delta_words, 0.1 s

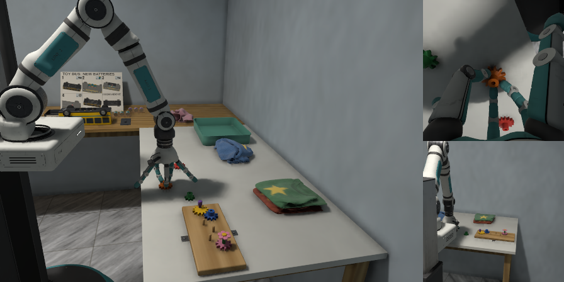R -158 563 1046, 0 100 0, -25 0 97, 27, tips 0 -22 146, 111 -36 131, 12 17 147, -12 17 147, -111 -36 131. Camera 589, 1 35 94, 100 -4 0

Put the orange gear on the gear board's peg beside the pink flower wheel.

R left 1 down 1 tipaway 0 close 8t500504500i502499498m497496500r503496500l498499498
